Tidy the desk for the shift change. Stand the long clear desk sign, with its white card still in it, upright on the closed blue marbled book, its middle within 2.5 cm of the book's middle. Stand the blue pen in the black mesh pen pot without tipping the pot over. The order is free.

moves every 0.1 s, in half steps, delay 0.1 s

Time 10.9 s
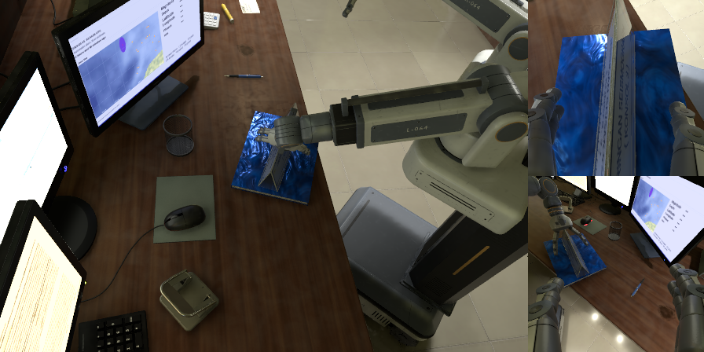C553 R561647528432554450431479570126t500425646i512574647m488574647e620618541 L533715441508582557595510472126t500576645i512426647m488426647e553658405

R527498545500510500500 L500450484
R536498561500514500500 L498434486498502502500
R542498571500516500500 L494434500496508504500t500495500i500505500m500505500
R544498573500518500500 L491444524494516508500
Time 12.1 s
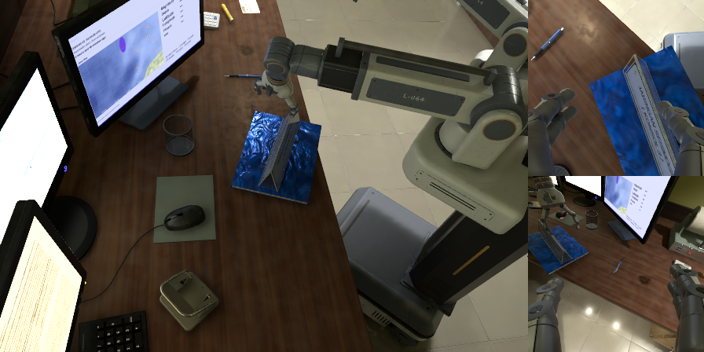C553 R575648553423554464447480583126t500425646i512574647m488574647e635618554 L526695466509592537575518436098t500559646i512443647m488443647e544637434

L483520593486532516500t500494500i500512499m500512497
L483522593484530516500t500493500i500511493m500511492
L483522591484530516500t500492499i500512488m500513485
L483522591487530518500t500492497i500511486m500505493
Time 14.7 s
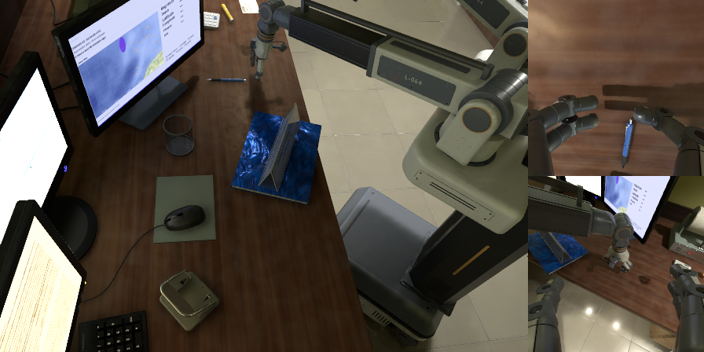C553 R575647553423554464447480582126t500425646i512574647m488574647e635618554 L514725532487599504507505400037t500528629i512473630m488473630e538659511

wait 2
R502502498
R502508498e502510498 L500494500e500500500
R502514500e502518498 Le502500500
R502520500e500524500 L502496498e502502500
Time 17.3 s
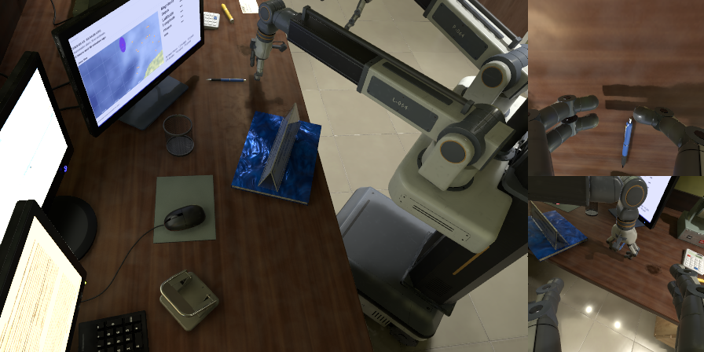C553 R575672553423554464447480582126t500425646i512574647m488574647e635643553 L513725532486599504507505400037t500528629i512473630m488473630e538663510

L455502475t500498500i500502500m500502500
L447502471502502502500t500498499i500502499m500502499
L447502471502502502500t500500501i500501501m500501501
L463500479t500498499i500502500m500502500
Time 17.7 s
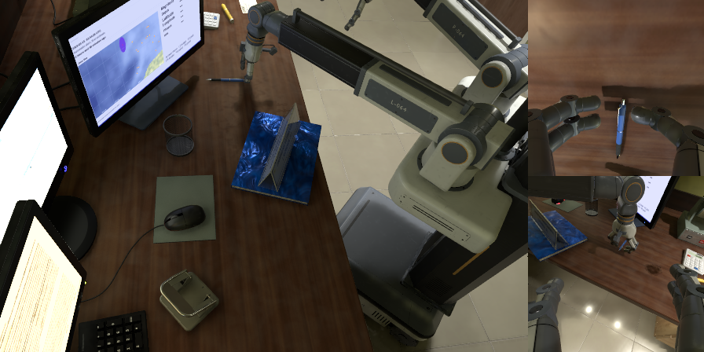C553 R575672553423554464447480582126t500425646i512574647m488574647e635643553 L503726528485599505507506400032t500525629i512476630m488476630e531663507

L480498489t500501501i500499501m500499501
L492498496i500499500m500499500
Li500499500m500499500
hold
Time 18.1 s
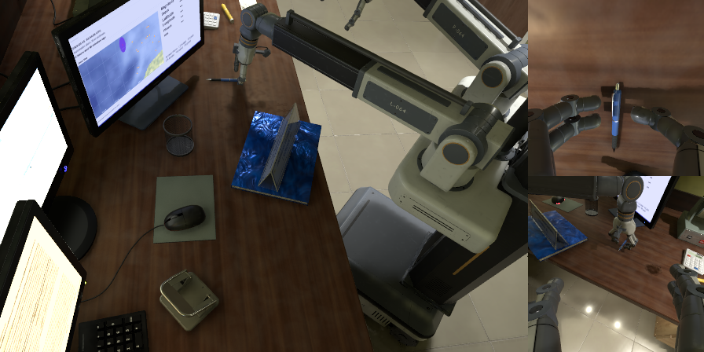C553 R575672553423554464447480582126t500425646i512574647m488574647e635643553 L499726526485599505506506400032t500525630i512476630m488476630e526664505

L502496498
Lt500497499i500503500m500503500
L502500498i500502500m500502500
L500506498500502502500i500502500m500502500
L500510498
L500510498500502500500t500498500i500503500m500503500
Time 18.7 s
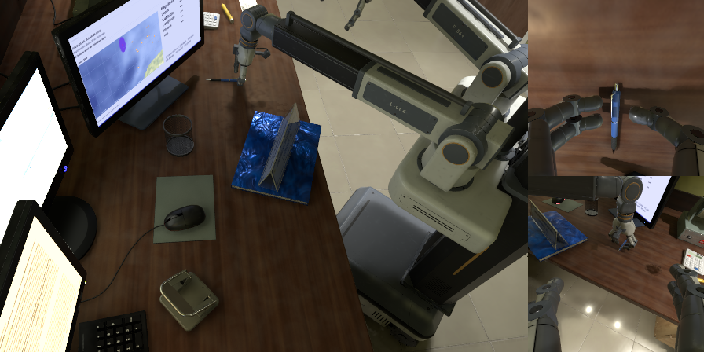C553 R575672553423554464447480582126t500425646i512574647m488574647e635643553 L499727526484599505506506400028t500523629i512478630m488478630e526665504

L500508498t500499499i500502499m500502499
L500508498t500495498i500505498m500505498
L502510500t500501500i500501500m500501500
L502510500t500498500i500502500m500502500
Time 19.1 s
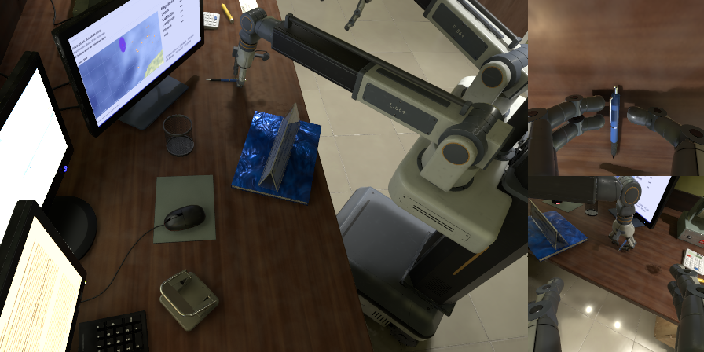C553 R575672553423554464447480582126t500425646i512574647m488574647e635643553 L499729525485599505505506400023t500521628i512480629m488480629e526667504

L502510500t500501501i500499501m500499501
L500508498t500500501i500499501m500499501
L500508498
L500496498
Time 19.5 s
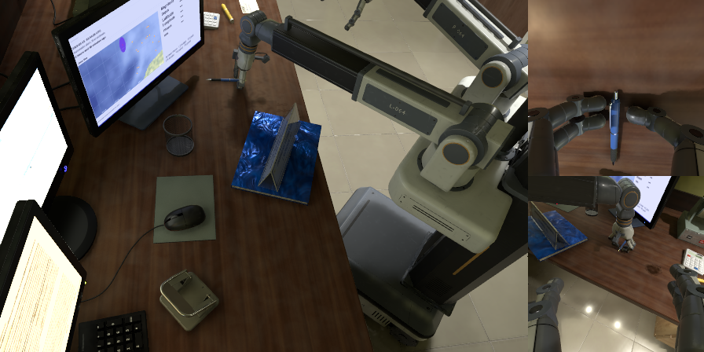C553 R575672553423554464447480582126t500425646i512574647m488574647e635643553 L499732526485599505505506400022t500520628i512481630m488481630e526669504

hold
Lt500501501i500499501
L502498500
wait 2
Lt500495500i500504500m500505500
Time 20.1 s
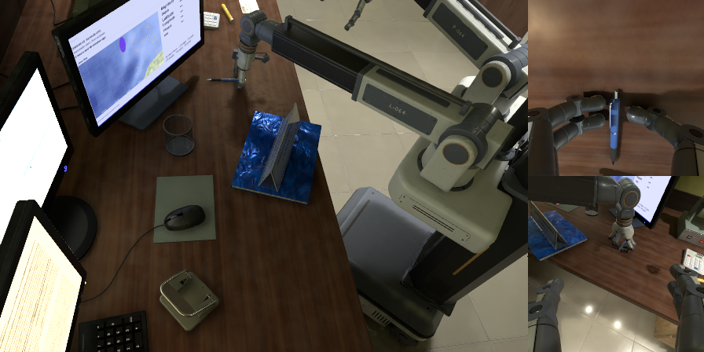C553 R575672553423554464447480582126t500425646i512574647m488574647e635643553 L499731526485599505505506400023t500521629i512481630m488481630e526669504

hold
L500498498i500505500m500505500
Lt500497500i500504500m500505500
Li500504500m500505500
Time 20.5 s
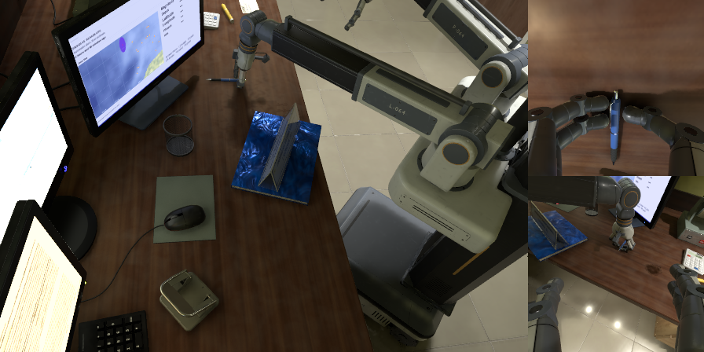C553 R575672553423554464447480582126t500425646i512574647m488574647e635643553 L499731526485599505505506400015t500516629i512484630m488485630e526669504

Lt500497500i500504500m500505500
Lt500497500i500504501m500505500
Lt500501500i500504501m500500499
Lt500499499i500501500m500502499
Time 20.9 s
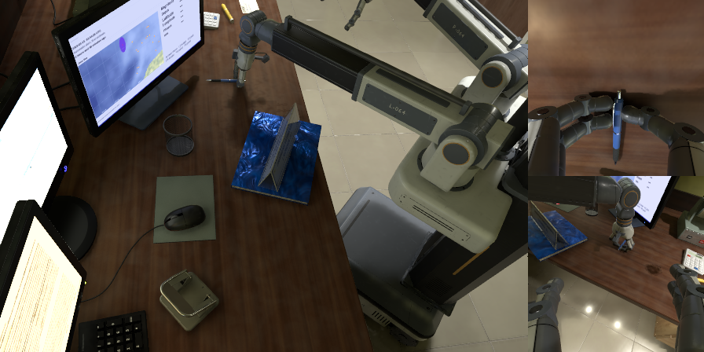C553 R575672553423554464447480582126t500425646i512574647m488574647e635643553 L499731526485599505505506400008t500514630i512488630m488490631e526668504

Lt500495497i500503498m500504497
Lt500491495i500504497m500507497
Li500505497
L502496498t500492495i500506497m500507497
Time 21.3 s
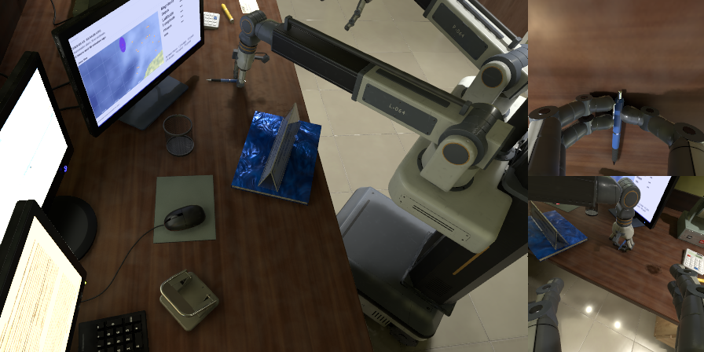C553 R575672553423554464447480582126t500425646i512574647m488574647e635643553 L499731526485599505505506400006t500513629i512490630m488490630e526669504

L502492498502498500500
L500480496t500491495m500507497
L496468490504496498500
L491458480510490496500
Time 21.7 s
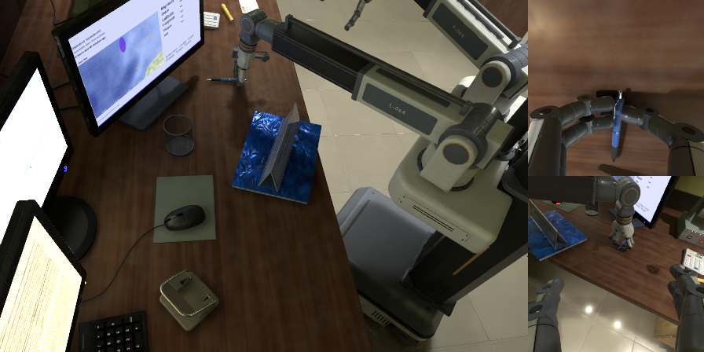C553 R575672553423554464447480582126t500425646i512574647m488574647e635643553 L499729525485599506506507400005t500513629i512490629m488491630e526667504

L485452468514484492500
L481448459518478489500
L475448453522474487500
L475448449524472487500
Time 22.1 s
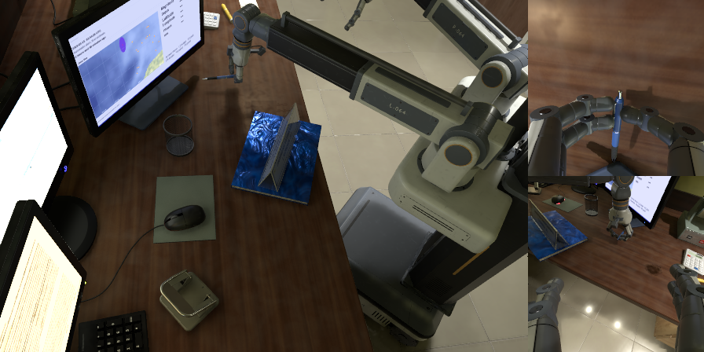C553 R575672553423554464447480582126t500425646i512574647m488574647e635643553 L495720519490598515519517403005t500513629i512490629m488491630e521660495

L474450447526472485500
L474450447526472485500
L473450449524472487500
L475452449524474487500
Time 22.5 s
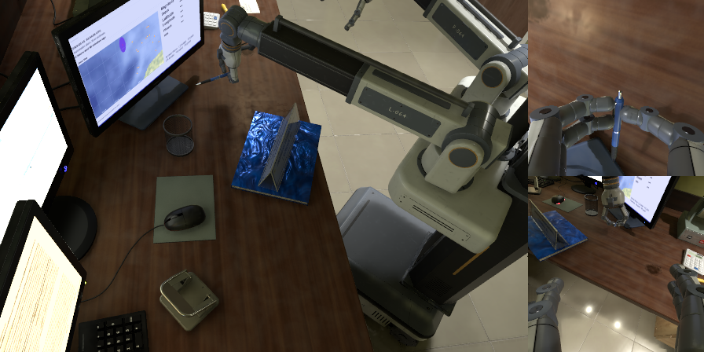C553 R575672553423554464447480582126t500425646i512574647m488574647e635643553 L489710509495595531541530414005t500513630i512490629m488491630e514653478

L475450449524474485500
L474450447524472485500
L475452449526472487500
L475452449526472487500
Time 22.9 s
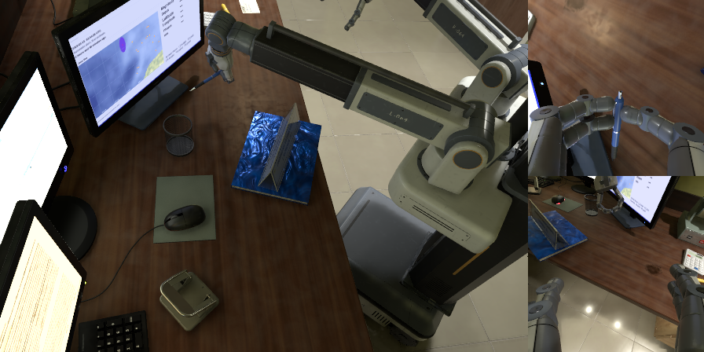C553 R575672553423554464447480582126t500425646i512574647m488574647e635643553 L483700498497589545560538429005t500513630i512491629m488491630e508647462

L475452449524472487500
L475452449524472485500t500490494m500506499
L475452449524472485500
L475452449526472487500
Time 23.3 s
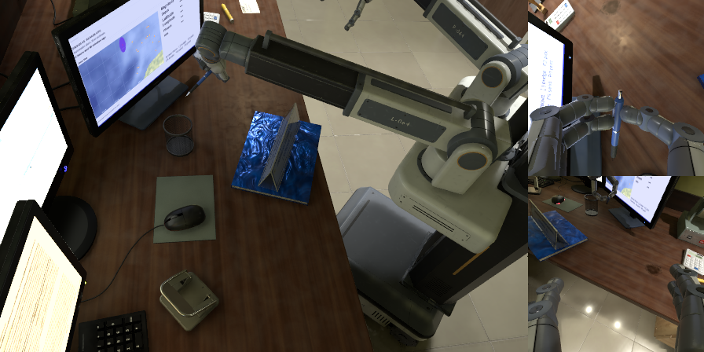C553 R575672553423554464447480582126t500425646i512574647m488574647e635643553 L478691490496582558575541448005t500513630i512491629m488491630e505643446

L477452449526472487500
L477452449524474487500
L477454449524474487500
L477460451524472485500t500493496i500506498m500507496
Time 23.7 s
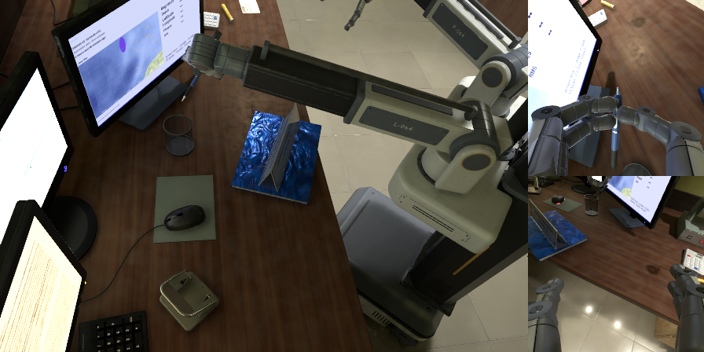C553 R575672553423554464447480582126t500425646i512574647m488574647e635643553 L472680478490570571588539474000t500506626i512494628m488495630e503641431

L477466451524472485500t500497499m500506497
L477476451524472487500i500504500
L510508514492508504500t500497499m500505498
L521516535t500496499i500504499m500505498
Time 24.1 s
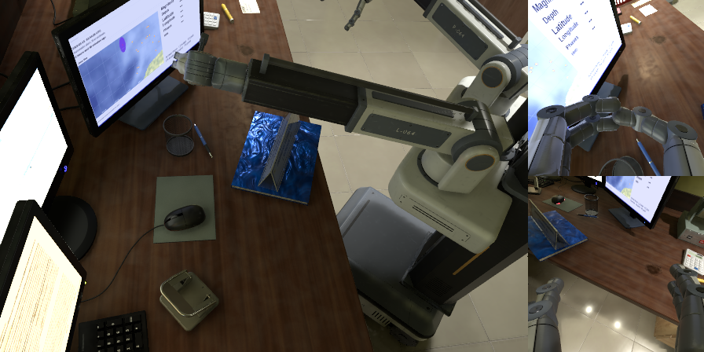C553 R575672553423554464447480582126t500425646i512574647m488574647e635643553 L466675469482560578594533496000t500505626i512496628m488498628e502640418

hold
L502496496t500495498
Li500504498
L502498500500502502500
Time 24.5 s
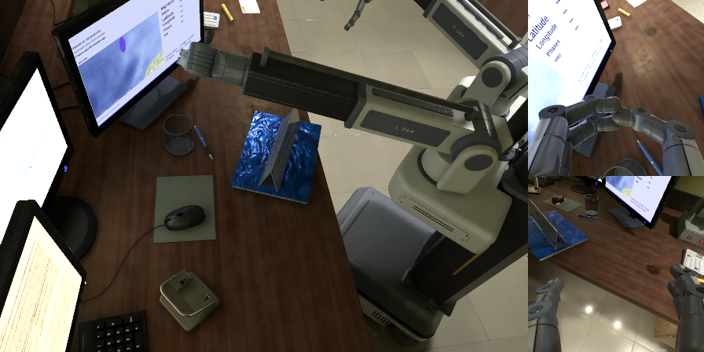C553 R575672553423554464447480582126t500425646i512574647m488574647e635643553 L469677474487565574592536485000t500504626i512497628m488498629e502640424

Lm500505497
L502500496498506502500
L504504492496512504500
L506510488494518508500t500496498m500504497
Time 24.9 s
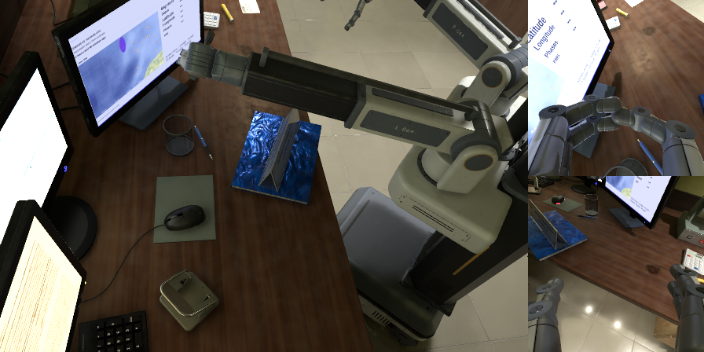C553 R575672553423554464447480582126t500425646i512574647m488574647e635643553 L469677474488566574591537481000t500504626i512497628m488498629e502640424

L508514484492524510500t500500501i500499500m500500499
L507516480488530512500t500505503i500495502m500494501
L507518478488534514500t500507503i500493502m500492501
L507520478488536516500t500508502i500492501m500492501
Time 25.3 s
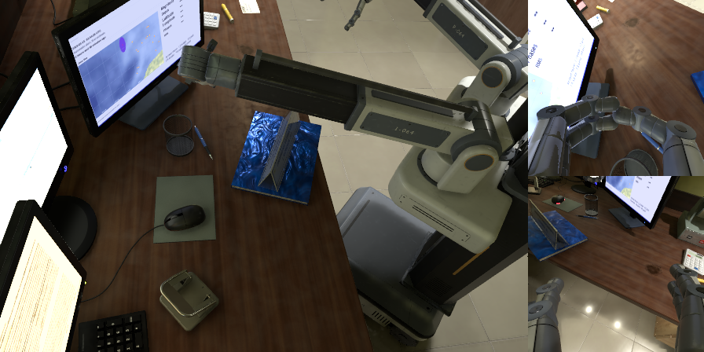C553 R575672553423554464447480582126t500425646i512574647m488574647e635643553 L470681470496570572583543463000t500506628i512494630m488495630e498641422

L509520478488536514500t500506501i500494501m500494501
L509518480488534514500t500505500i500494500m500494500
L509518480488534514500m500496500
L509520478486534514500t500504500i500496500m500495500
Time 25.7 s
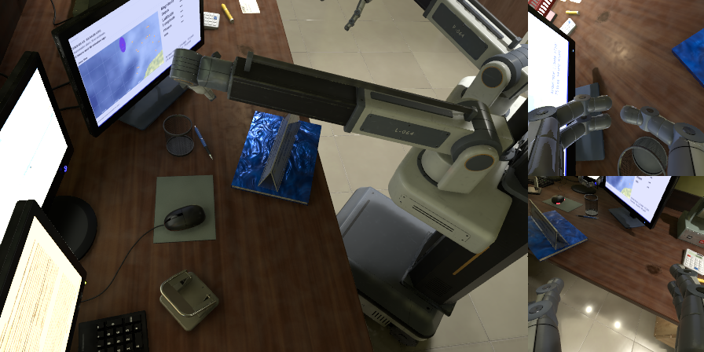C553 R575672553423554464447480582126t500425646i512574647m488574647e635643553 L472685466505574567568547443009t500513629i512488631m488488631e494642421

L507520478486534514500m500497500
L507518480488536516500t500505500i500496500m500496500
L509518480488536514500
L509520480486534514500t500505500i500495500m500496500
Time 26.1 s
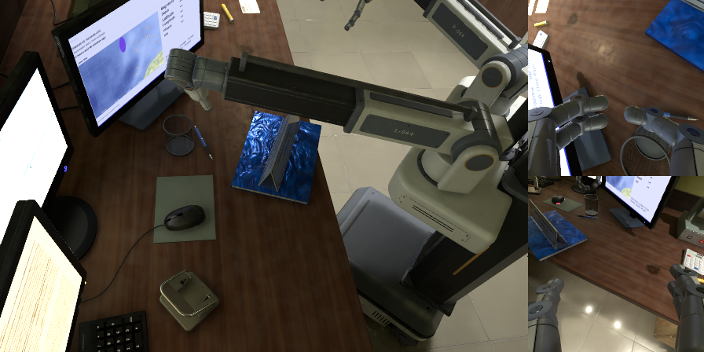C553 R575672553423554464447480582126t500425646i512574647m488574647e635643553 L474691461512581557542548423019t500518629i512483630m488483631e491643422

L509520480486534514500
L509520478488534514500t500505500i500495500m500495500
L509520478488534514500
L511520478488534516500
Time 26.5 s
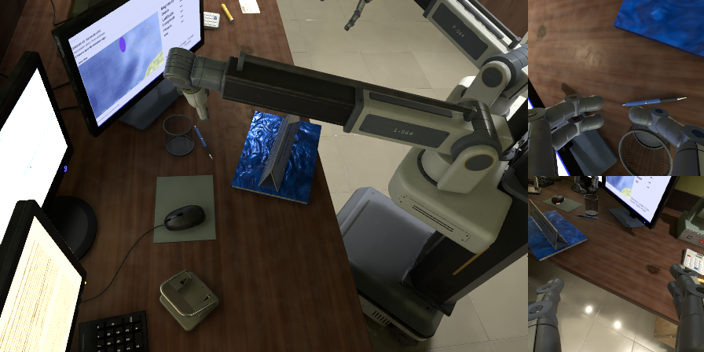C553 R575672553423554464447480582126t500425646i512574647m488574647e635643553 L475696456516587546517544412028t500523629i512478631m488478631e490644423

L511518480486536516500
L509518480486536514500
L509520480488534514500
L509520480488534514500
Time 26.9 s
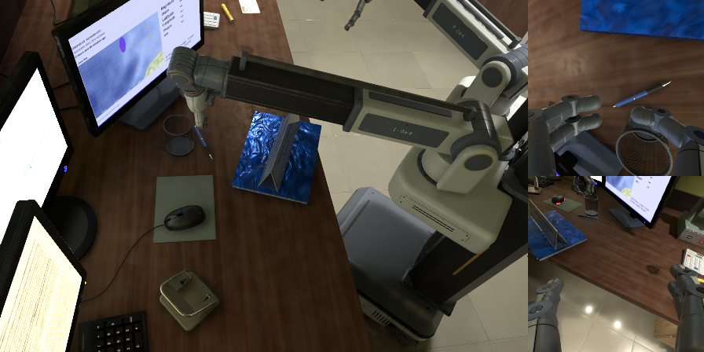C553 R575672553423554464447480582126t500425646i512574647m488574647e635643553 L477700452516592536492537407032t500525629i512476631m488476631e492645426

L511518480488534514500
L509518480486534514500
L511520478486534516500
L511520478488534516500
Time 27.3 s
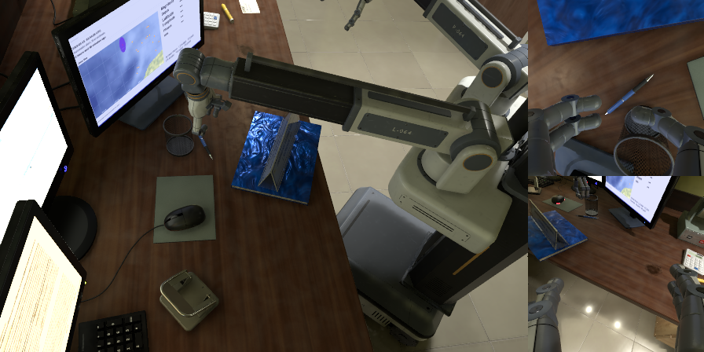C553 R575672553423554464447480582126t500425646i512574647m488574647e635643553 L479705448514596524466528410032t500525629i512476631m488476631e495647428

L511520478488534514500
L509522480486534514500
L507528482486536516500
L506536486488534514500
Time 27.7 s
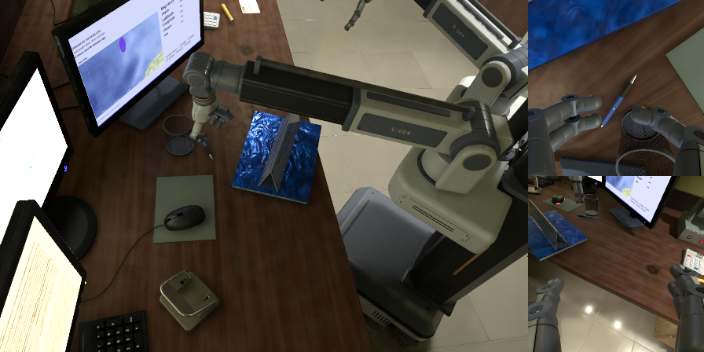C553 R575672553423554464447480582126t500425646i512574647m488574647e635643553 L480710442507599512440513421032t500525629i512476631m488476631e500650429

L500546492488532514500
L496552496490530512500
L494548498492524510500
L494536500494516508500
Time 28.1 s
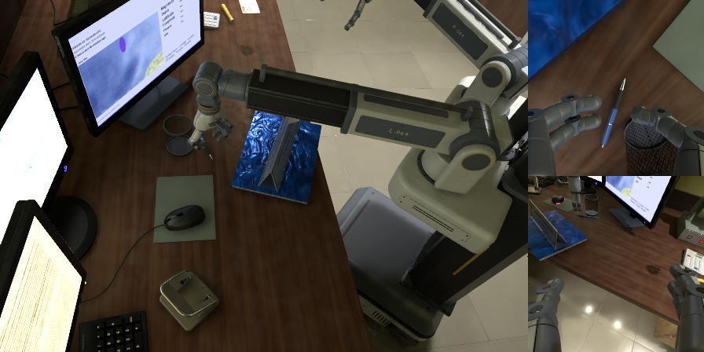C553 R575672553423554464447480582126t500425646i512574647m488574647e635643553 L480721441499600504422502437032t500525629i512476631m488476631e505658432

L498520502496508506500
L500506500
hold
L502498500500500500500
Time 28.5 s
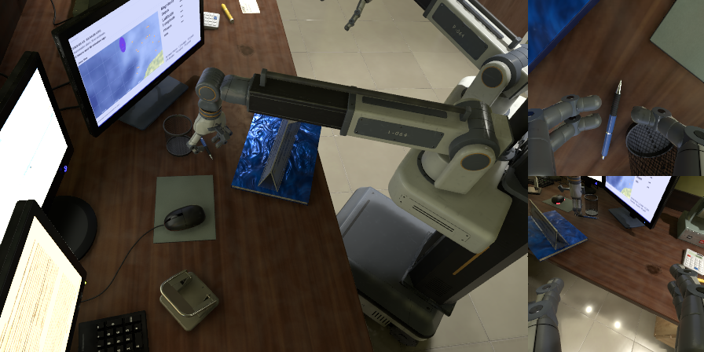C553 R575672553423554464447480582126t500425646i512574647m488574647e635643553 L479725441496600502419498441032t500525629i512476631m488476631e506662433

L502498500
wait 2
Lt500497500i500503500m500503500
L500500500i500501500m500502500
L498504500i500502500m500502500
L498508500t500498500
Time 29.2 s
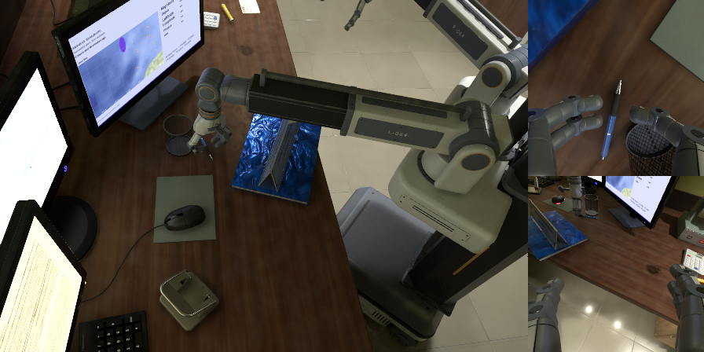C553 R575672553423554464447480582126t500425646i512574647m488574647e635643553 L479725441496600502419498441028t500523629i512478630m488478631e506663433

L498508500i500503500m500502500
L498508500i500501500
L500508500t500499500i500502500
L500510500m500502499
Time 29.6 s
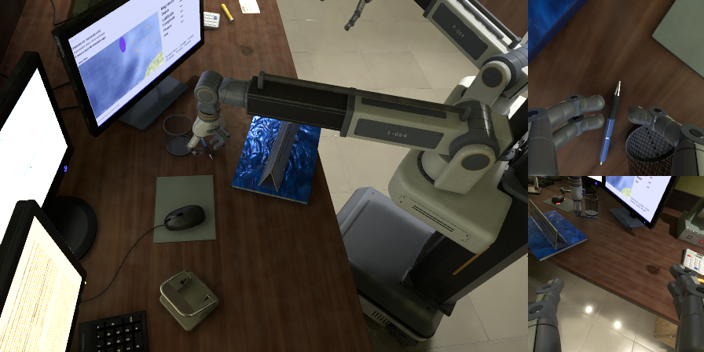C553 R575672553423554464447480582126t500425646i512574647m488574647e635643553 L478728441496600502419498441025t500521629i512480630m488480631e505664434

L502510500t500501500m500501500
L502510500t500498499i500502499m500502499
L502508500t500499500i500500501m500500501
L500508500i500500501
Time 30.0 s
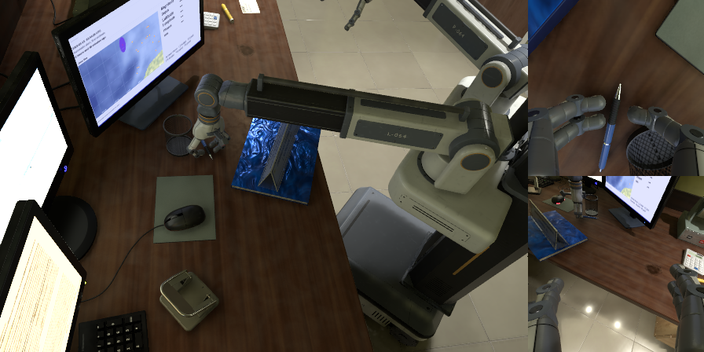C553 R575672553423554464447480582126t500425646i512574647m488574647e635643553 L478730441496600502419498441022t500521629i512481630m488481630e505667434

L502510500
L502510500
L500496498
Li500498501m500499500
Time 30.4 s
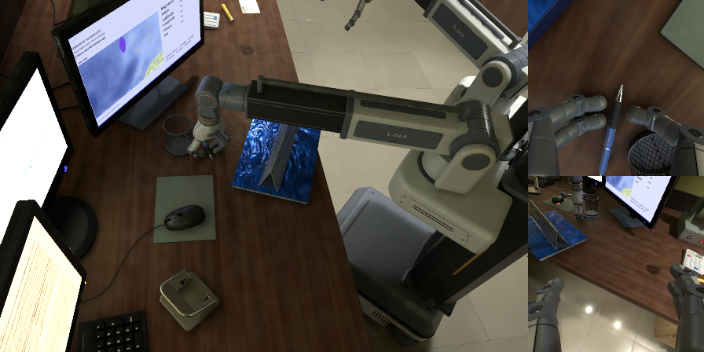C553 R575672553423554464447479582126t500425646i512574647m488574647e635643553 L478732442496600502419498441021t500520629i512482629m488482630e505668434

L500496498m500499500
Li500499500
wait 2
Lt500495500i500505500m500505500
hold
Li500505500m500505500
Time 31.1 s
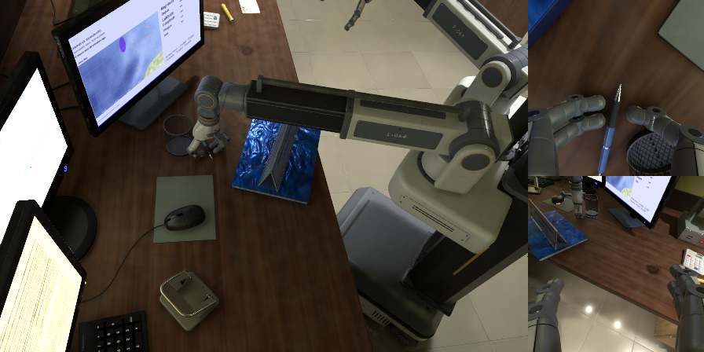C553 R575672553423554464447480582126t500425646i512574647m488574647e635643553 L478731441496600502419498441021t500519629i512481630m488481631e505668434

Lt500497500i500505500m500505500
Li500505500m500505500
Lt500497500i500505500m500505500
Lt500497500i500505500m500505500
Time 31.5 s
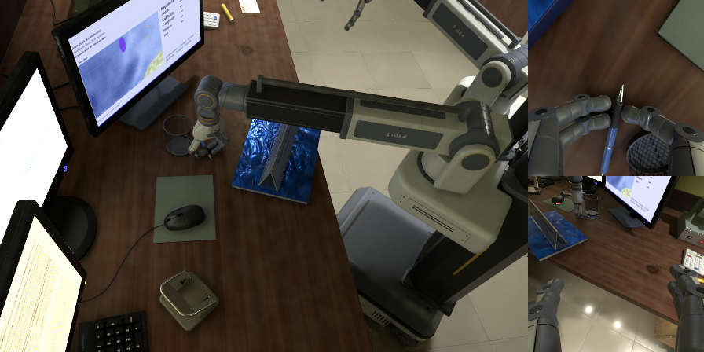C553 R575672553423554464447480582126t500425646i512574647m488574647e635643553 L478731441496600502419498441011t500515629i512487631m488487631e505668434

Lt500496500i500505500m500505500
Lt500501500i500505500m500500499
Lt500499499i500501499m500501499
Lt500496497i500502498m500503498
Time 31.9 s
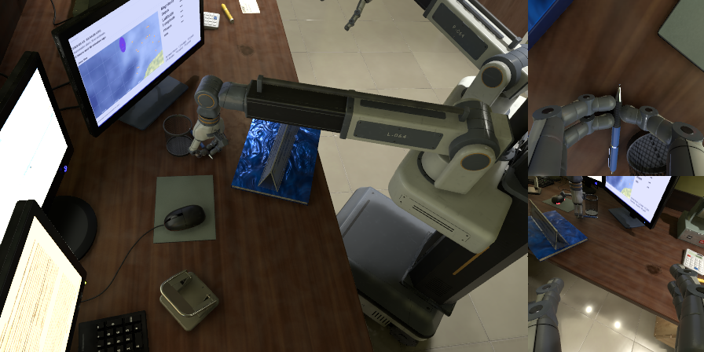C553 R575672553423554464447480582126t500425646i512574647m488574647e635643553 L478731441496600502419498441005t500513630i512492631m488491631e505668434

Lt500493496m500505498
Li500503498
Li500504498m500505498
Li500505497
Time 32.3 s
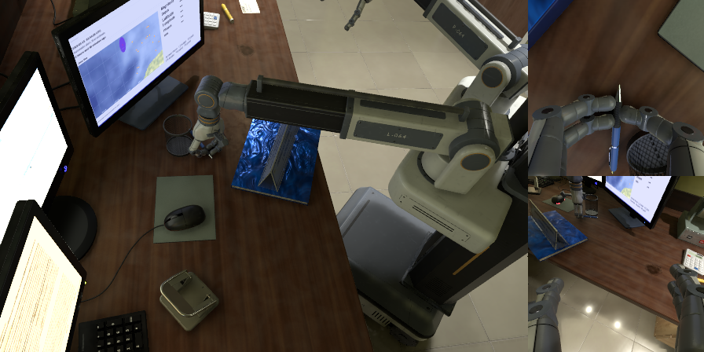C553 R575672553423554464447480582126t500425646i512574647m488574647e635643553 L478731441496600502419498441003t500512629i512492631m488491630e505668434

hold
hold
hold
hold
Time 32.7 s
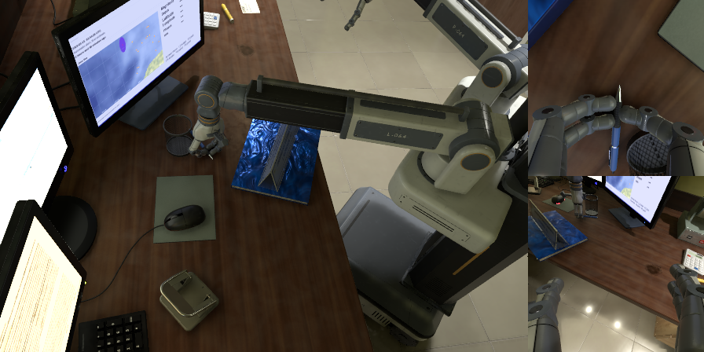C553 R575672553423554464447480582126t500425646i512574647m488574647e635643553 L478731441496600502419498441003t500512629i512492630m488492631e505668434

L502498500
hold
hold
L502496500500502500500
L502492500
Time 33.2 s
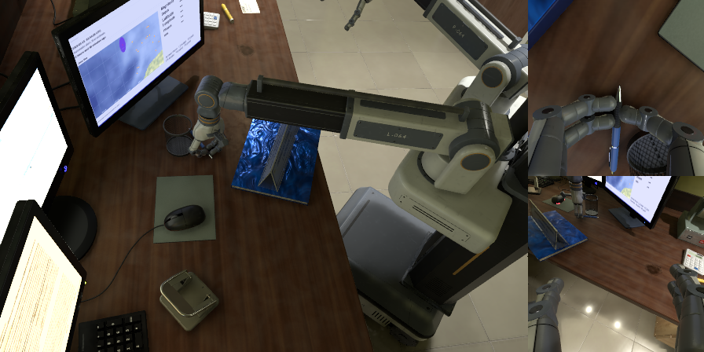C553 R575672553423554464447480582126t500425646i512574647m488574647e635643553 L478731441496600502419498441003t500512629i512492630m488492631e505668434

L502480500
L504464500498502500500
L506440500494504500500
L506418500490508502500
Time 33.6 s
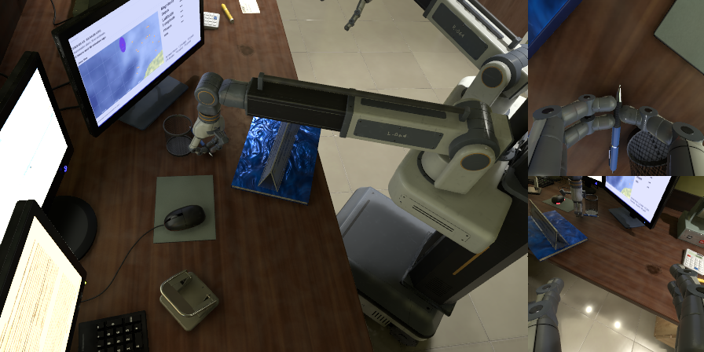C553 R575672553423554464447480582126t500425646i512574647m488574647e635643553 L478729441496600502419498442003t500512629i512492630m488492631e505665434

L508400500486512504500
L508390500482514505500
L508388500480514505500
L506394500480514505500
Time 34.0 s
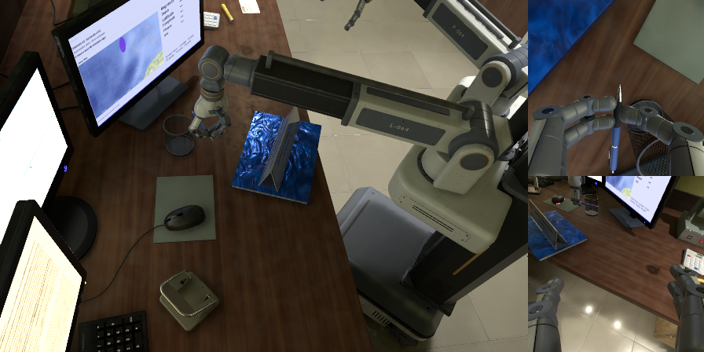C553 R575672553423554464447480582126t500425646i512574647m488574647e635643553 L479709441493599492414490449003t500512629i512492630m488492631e508649438

L502410500478516503500
L496428500474516503500
L488450500470516503500
L484468500468518503500
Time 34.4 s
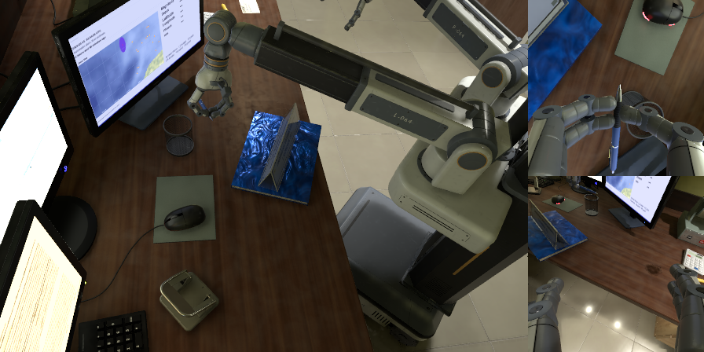C553 R575672553423554464447480582126t500425646i512574647m488574647e635643553 L480692441489597480410482460003t500512629i512492630m488492631e510635446

L482480499468520503500
L482486499466520503500
L480486501466518503500
L480486501466518503500
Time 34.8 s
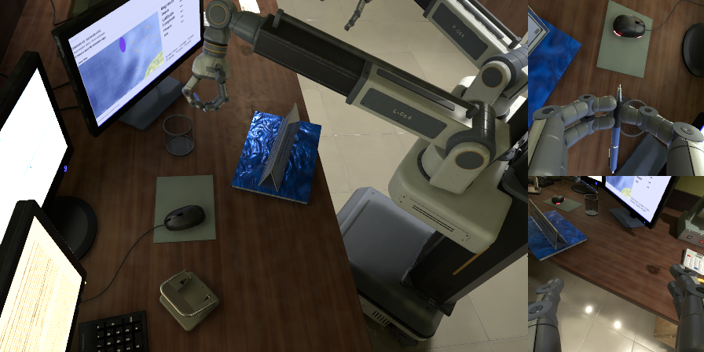C553 R575672553423554464447480582126t500425646i512574647m488574647e635643553 L475685440482589458406471480003t500512629i512492630m488492631e509634455

L482488499466520505500
L482488499466520505500i500504499m500506497
L482486499466518503500
L482486499466518503500
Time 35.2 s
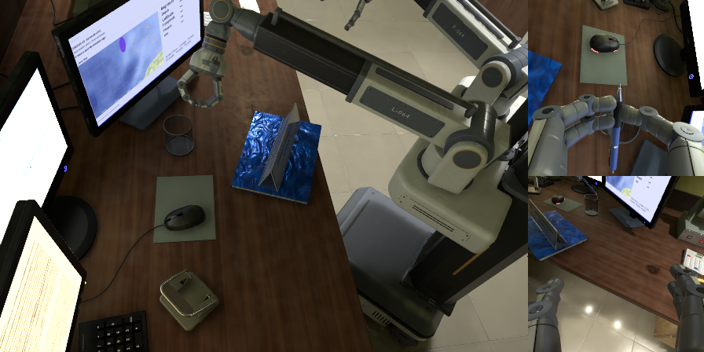C553 R575672553423554464447480582126t500425646i512574647m488574647e635643553 L471683440474578443406466498003t500512629i512492630m488492631e510639464

L482488499466520503500
L482486499466520505500
L480486499466520505500
L482488497466518503500
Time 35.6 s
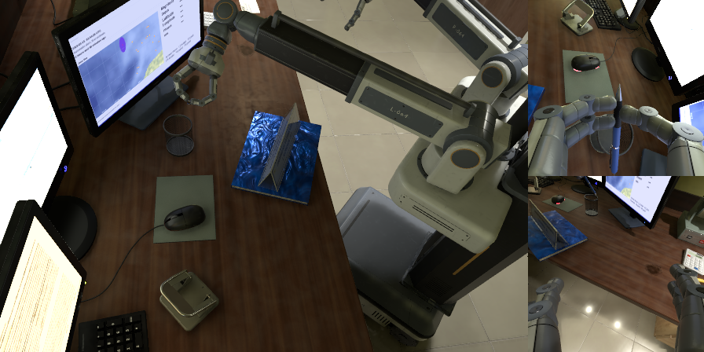C553 R575672553423554464447480582126t500425646i512574647m488574647e635643553 L466680440462559429408466521003t500512629i512492631m488492631e511645470

L482488499466518503500
L482488499466520503500
L482488497468520503500
L484488496470518503500
